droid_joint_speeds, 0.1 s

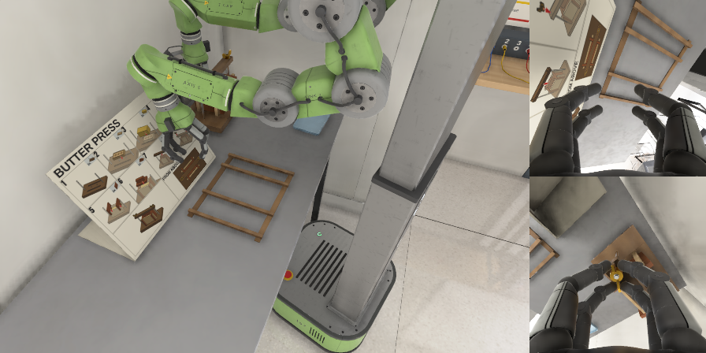R joints -28 33 39 23 141 115 -169, 586 68 169, 0 0 -100, 93 -37 0, 7, tips 19 -15 147, 18 8 147, -18 11 147, -18 -9 147. L joints 20 -30 85 45 66 -157 83, 376 309 160, -27 -7 -96, -78 -57 26, 46, tips 18 30 146, 18 -31 147, -18 -31 146, -18 31 146. Torso joints 810. Base. Camera -200 742 819, 41 -54 -74, -79 -61 0

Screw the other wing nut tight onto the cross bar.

[-0.01, -0.01, 0.01, 0.00, -0.01, 0.01, 0.00, 1.00, 0.000, 0.064, -0.029, 0.000, -0.056, -0.039, 0.000, -0.119, -0.037, 0.000, 0.034, -0.040, 0.00, 0.00, 0.00, 0.00, 0.00, 0.00, 0.00, 0.64, 0.000, 0.000, 0.000, 0.000, 0.000, 0.000, 0.000, 0.000, 0.000, 0.000, 0.000, 0.000, 0.000, 0.000, 0.000, 0.00]
